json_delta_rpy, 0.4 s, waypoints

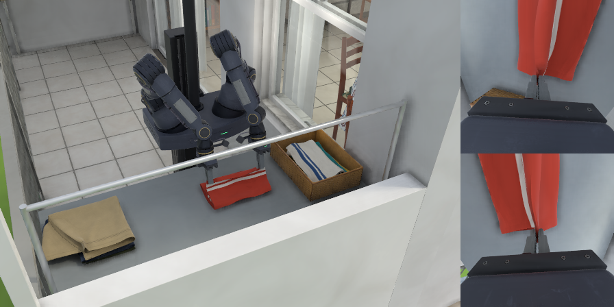R 432 -121 889, 26 1 -97, 97 1 26, 4. L 435 113 890, 27 0 -96, -96 -1 -27, 3. Base. Camera 1801 -671 2143, -72 34 -60, 43 90 0

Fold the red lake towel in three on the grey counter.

{"right": {"position": {"x": -25.7, "y": 1.0, "z": -19.4}, "rotation": {"roll": 0.1, "pitch": -2.1, "yaw": 0.0}, "grip": 0.00}, "left": {"position": {"x": -26.7, "y": 0.7, "z": -20.6}, "rotation": {"roll": 0.3, "pitch": -1.2, "yaw": 0.0}, "grip": 0.01}, "base": {"forward": 0.0, "left": -0.1, "turn_left": 0.0}}
